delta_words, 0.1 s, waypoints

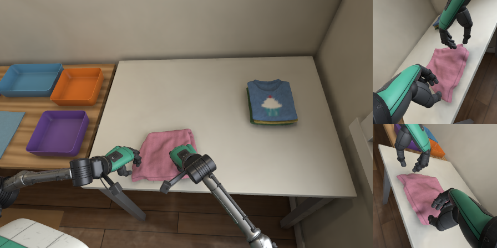R -88 770 323, -2 100 3, -54 -4 84, 22, tips 16 30 123, 21 66 125, 4 68 125, -13 69 122, -28 71 109. L -259 767 325, 2 100 4, -57 5 -82, 23, tips 16 -29 123, 21 -66 125, 4 -69 125, -13 -69 121, -27 -71 109. Base. Camera 1642, -8 84 54, 100 9 0

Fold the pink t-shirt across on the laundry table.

R left 3 down 10 near 1 tipnear 2 tipright 1 open 5t499496501i500503500m500500500r500500500l500500500 L down 11 near 3 tipnear 2 tipleft 1 open 3t500501500m500500500r500500500l500500500 B500500500
